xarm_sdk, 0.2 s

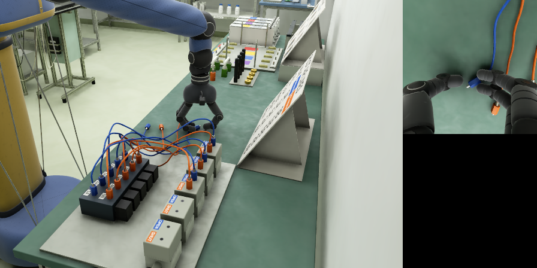R 891 -148 8, 0 0 -100, -95 -30 0, 26, tips 0 -24 158, 15 23 160, -15 25 160. Camera 1176 -1233 622, -22 84 -49, 97 26 2
arm.set_servo_cartesian([891.2, -148.3, 7.8, -179.8, 0.1, -72.7])
arm.set_gripper_position(143)
arm.move_thumb(0.0, -24.4, 158.4)
arm.move_index(15.2, 22.8, 160.2)
arm.move_middle(-15.2, 24.6, 160.0)

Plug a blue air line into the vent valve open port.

arm.set_servo_cartesian([891.2, -148.1, 7.7, -179.8, 0.1, -72.7])
arm.set_gripper_position(140)
arm.move_thumb(0.0, -24.7, 158.7)
arm.move_index(15.2, 23.0, 160.5)
arm.move_middle(-15.2, 24.2, 159.8)
